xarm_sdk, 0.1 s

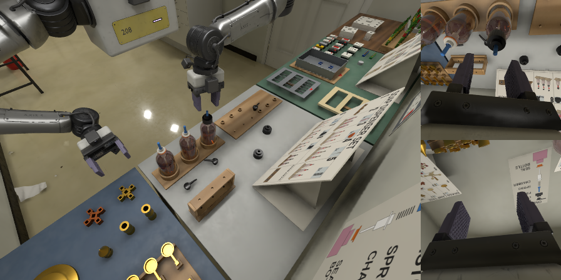R 372 -342 152, 98 -3 -18, 5 100 9, 74. L 432 -27 213, 10 -13 -99, 29 95 -10, 50. Base. Camera 789 -329 608, -47 41 -78, 69 73 -3
right.set_servo_cartesian([372.3, -341.8, 151.7, 154.5, 78.5, 152.3])
right.set_gripper_position(667)
left.set_servo_cartesian([431.9, -26.8, 213.3, -174.3, 7.5, 164.0])
left.set_gripper_position(449)
base.move(0.0, 0.0, 0.0)

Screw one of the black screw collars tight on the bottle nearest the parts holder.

right.set_servo_cartesian([348.3, -291.0, 139.2, 145.8, 87.4, 156.9])
left.set_servo_cartesian([431.8, -26.5, 212.8, -174.7, 5.3, 181.3])
